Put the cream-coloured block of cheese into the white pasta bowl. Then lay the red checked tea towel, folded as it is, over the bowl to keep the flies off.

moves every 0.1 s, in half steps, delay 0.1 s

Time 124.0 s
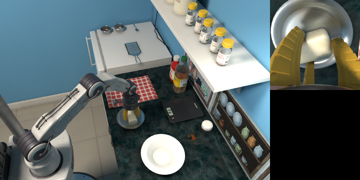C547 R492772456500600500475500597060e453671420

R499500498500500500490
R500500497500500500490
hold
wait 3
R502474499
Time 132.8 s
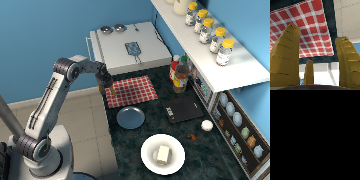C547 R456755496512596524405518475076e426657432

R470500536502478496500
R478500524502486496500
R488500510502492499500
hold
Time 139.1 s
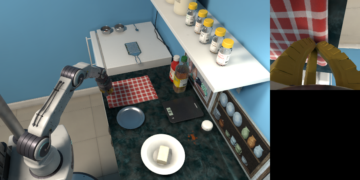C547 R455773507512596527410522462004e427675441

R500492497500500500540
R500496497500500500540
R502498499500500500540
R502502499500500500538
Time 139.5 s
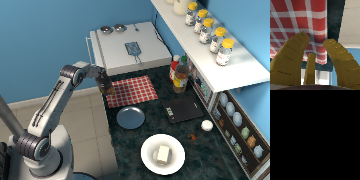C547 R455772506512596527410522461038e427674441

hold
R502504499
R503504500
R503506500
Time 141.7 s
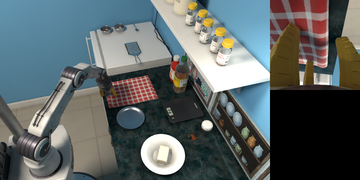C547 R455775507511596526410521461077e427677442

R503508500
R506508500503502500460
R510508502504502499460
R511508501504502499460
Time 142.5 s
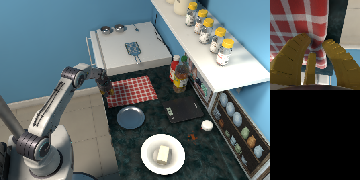C547 R455776507511596526410521461023e427678442

hold
hold
R500502497
hold
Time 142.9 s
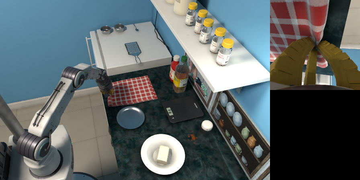C547 R455776507512596527410522461005e427678442

hold
hold
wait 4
R500498497
R500484497e501488502
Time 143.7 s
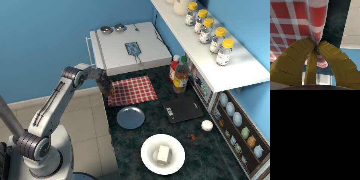C547 R455776507512595527410522461004e427678442

R502466499e500470500
R500452500e500458500
R499450498e500456500
R500454497e500458500
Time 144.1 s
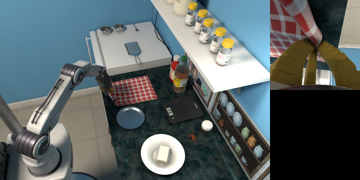C547 R455770507512596527410522461003e427672441

R502458499e500462500
R502470499e500470503
R500486497e501484504
hold
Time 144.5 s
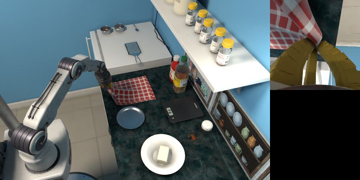C547 R455761507512596527410522461003e427663442

hold
R502498499
hold
hold
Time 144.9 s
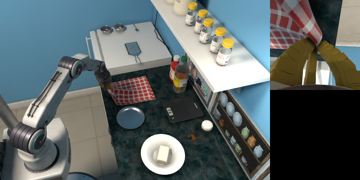C547 R455761507512596527410522461003e427663442

hold
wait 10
R500494497
R500472497500502500500
R502446499500504503500
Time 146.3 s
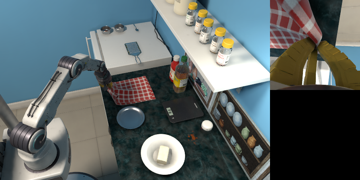C547 R455760507512596527410522461003e427662442

R502418499500506503500
R500402497498508504500
R502392496498510504500
R502390499498510504500
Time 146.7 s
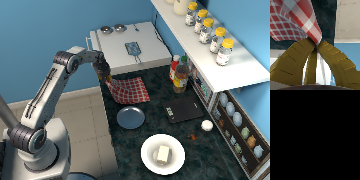C547 R455742507511596526408520466003e426653438

R502388499498508504500
R500388497498508504500
R502388496498510504500
R505390493498510504500
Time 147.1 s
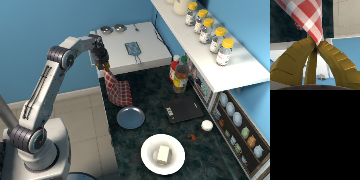C547 R455715507511596524405517473003e423641433

R508392482500512503500
R512396468500516503500
R522408446498520504500
R531426429498522504500
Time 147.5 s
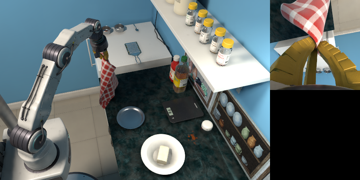C547 R457695503511597523403515482003e423636429

R539446414498526504500
R543464402500526503500
R546478397500526503500
R545486395500528503500
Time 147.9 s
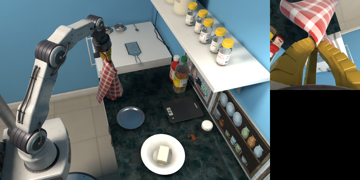C547 R465685484513597521401513501003e423624416

R546490394500528503500
R546492394500528503500
R548492393500528503500
R548494393500528503500
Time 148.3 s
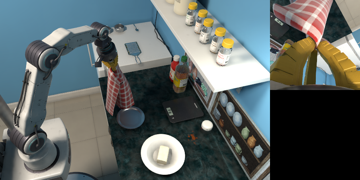C547 R474683462515597518403511522003e423615402

R548494393500528503500
R546494391500530503500
R548496390500530503500
R549496392498530501500
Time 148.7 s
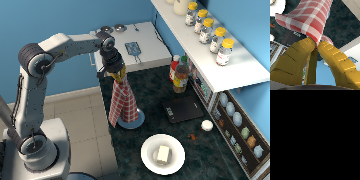C547 R484682437518597514411510545003e422609388

R549496392500530500500
R548498390500532500500
R546498389500530500500
R548498390498528501500
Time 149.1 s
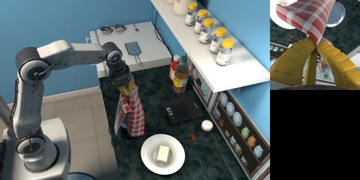C547 R493682415520597510423510564003e423608381

R548498390498528501500
R549500389500528500500
R546502389500526500500
R546502389500526500500
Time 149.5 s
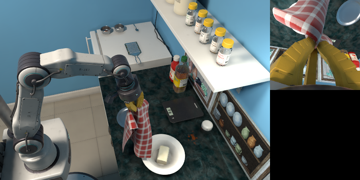C547 R501681396521598506436510576003e425608376

R548500390500526500500
R548502390500524500500
R546502389500522500500
R545502390500522500500
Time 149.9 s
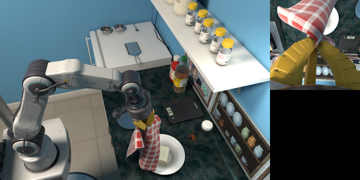C547 R512682371521598501453510588003e433611368

R545506390500524500500
R543514394499522498500
R535530412499518498500
R526544432500514500500
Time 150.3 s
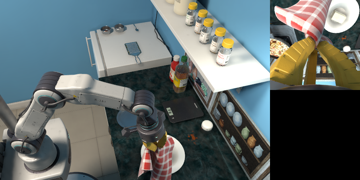C547 R520684352521598497466510594003e440615362

R516546460500508500500
R507538481500504497500
R500520494
R497506497
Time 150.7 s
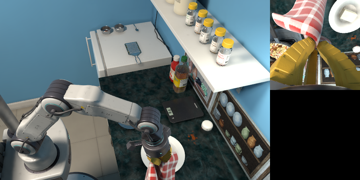C547 R523693345522598496472510595003e446620358

R499500498500500500500
hold
hold
hold
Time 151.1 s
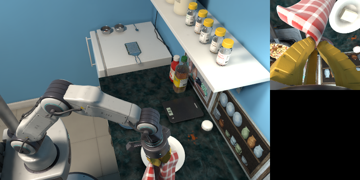C547 R523693345522598496472510595003e446619358

hold
hold
hold
hold
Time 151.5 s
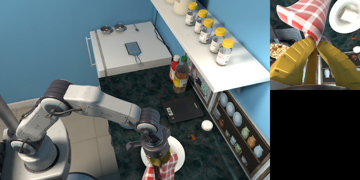C547 R523693345522598496472510595003e446619358

hold
hold
hold
hold
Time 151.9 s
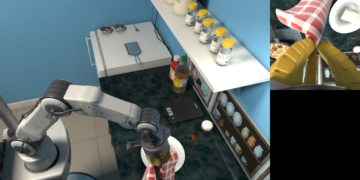C547 R523693345522598496472510595003e446619358

hold
hold
hold
hold
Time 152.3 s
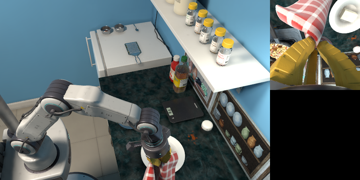C547 R523693345522598496472510595003e446619358

hold
hold
hold
hold
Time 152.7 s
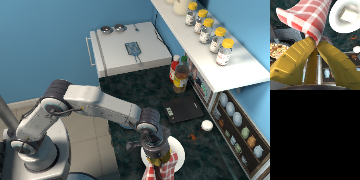C547 R523693345522598496472510595003e446619358

hold
hold
hold
hold
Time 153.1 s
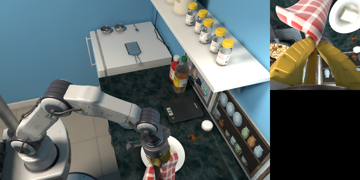C547 R523693345522598496472510595003e446619358

hold
hold
hold
hold
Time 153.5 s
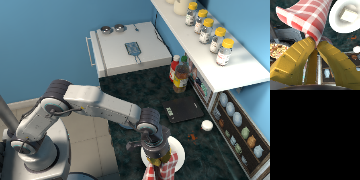C547 R523693345522598496472510595003e446619358

hold
hold
hold
hold
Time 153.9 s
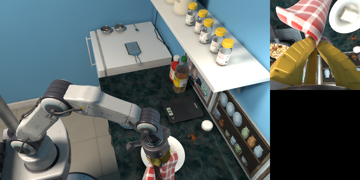C547 R523693345522598496472510595003e446619358

hold
hold
hold
hold
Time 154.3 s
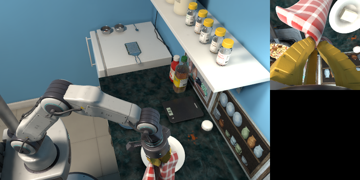C547 R523693345522598496472510595003e446619358

hold
hold
hold
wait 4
R500498500499494498500
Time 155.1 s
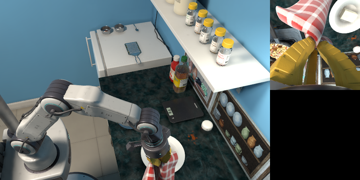C547 R523693345522598496472510595003e446619358

R500498500497486497500
R500496500493480495500
R502496499492476494500
R502496499492474494500
